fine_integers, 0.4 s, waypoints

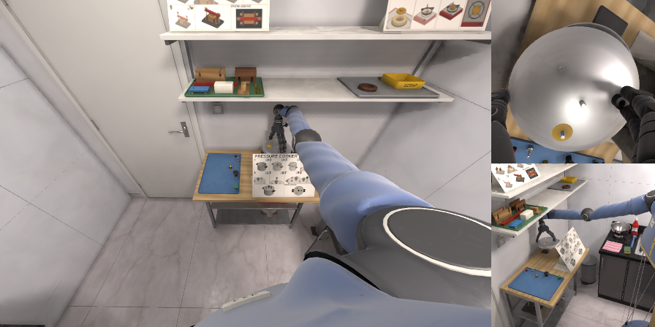R 919 -690 182, -14 1 -99, -99 7 14, 152, tips 0 -104 170, 15 82 178, -15 86 178. Base. Head -26 44. Camera 134 -47 953, 64 -31 -70, -44 -90 0
91944,-68985,18191,20689,-22226,-1538,15230,0,-10361,17022,1517,8203,17845,-1517,8631,17759,0,0,0,-4524,7692

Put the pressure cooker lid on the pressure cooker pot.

90958,-71182,17910,20398,-22501,-1562,15044,0,-7962,17921,1517,6603,18144,-1517,6434,18259,-4,-1,-6,-4505,7687
